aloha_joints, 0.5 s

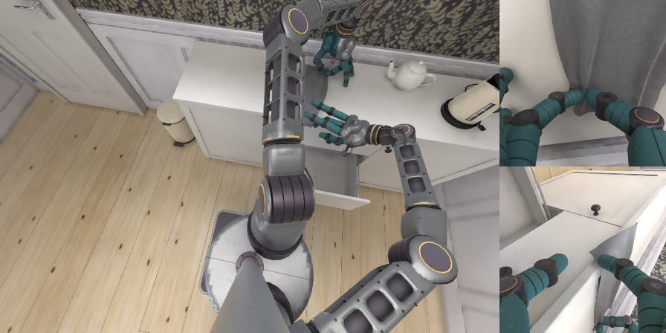R joints -32 105 62 54 145 -63 88, 207 670 856, -69 35 -63, -63 13 77, 50, tips 0 -40 232, 37 164 207, 0 38 234, -37 159 211. L joints -72 -53 -111 63 -63 73 -59, 199 1033 887, -1 5 -100, -99 16 2, 0, tips 0 17 230, 37 -125 232, 0 -10 230, -37 -142 225. Torso joints 58. Camera -38 64 1735, -7 36 -93, 98 19 0
[-1.263, -0.921, -1.939, 1.095, -1.101, 1.283, -1.026, 0.00, 0.000, 0.017, 0.230, 0.037, -0.125, 0.232, 0.000, -0.010, 0.230, -0.037, -0.142, 0.225, -0.560, 1.828, 1.078, 0.950, 2.539, -1.093, 1.528, 0.25, 0.000, -0.040, 0.232, 0.037, 0.164, 0.207, 0.000, 0.038, 0.234, -0.037, 0.159, 0.211, 0.058]

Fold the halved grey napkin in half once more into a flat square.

[-1.249, -0.899, -1.923, 1.104, -1.087, 1.297, -1.027, 0.00, 0.000, 0.002, 0.223, 0.037, -0.124, 0.233, 0.000, 0.010, 0.221, -0.037, -0.142, 0.224, -0.559, 1.827, 1.078, 0.953, 2.539, -1.092, 1.529, 0.25, 0.000, -0.041, 0.232, 0.037, 0.164, 0.207, 0.000, 0.038, 0.234, -0.037, 0.165, 0.205, 0.058]
